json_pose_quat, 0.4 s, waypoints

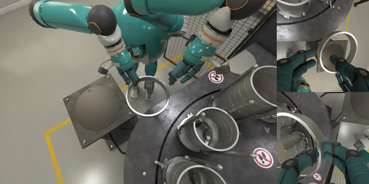R 452 98 409, 20 29 -93, -53 -77 -35, 0, tips 0 -10 145, 12 7 146, -12 7 146. L 448 254 479, 26 -26 -93, 66 -65 37, 27, tips 0 23 146, 12 -22 147, -12 -22 147. Camera 668 199 853, -37 -15 -92, -23 97 -6
{"right": {"position": [0.452, 0.098, 0.409], "rotation": [0.173, -0.939, 0.293, -0.052], "gripper": 0.000, "thumb": [0.000, -0.010, 0.145], "index": [0.012, 0.007, 0.146], "middle": [-0.012, 0.007, 0.146]}, "left": {"position": [0.448, 0.254, 0.479], "rotation": [0.175, 0.906, 0.378, 0.070], "gripper": 0.027, "thumb": [0.000, 0.023, 0.146], "index": [0.012, -0.022, 0.147], "middle": [-0.012, -0.022, 0.147]}}

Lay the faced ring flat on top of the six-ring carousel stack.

{"right": {"position": [0.455, 0.134, 0.435], "rotation": [0.178, -0.938, 0.293, -0.055], "thumb": [0.000, 0.014, 0.131], "index": [0.012, -0.012, 0.136], "middle": [-0.012, -0.011, 0.137]}, "left": {"rotation": [0.176, 0.906, 0.378, 0.070]}}
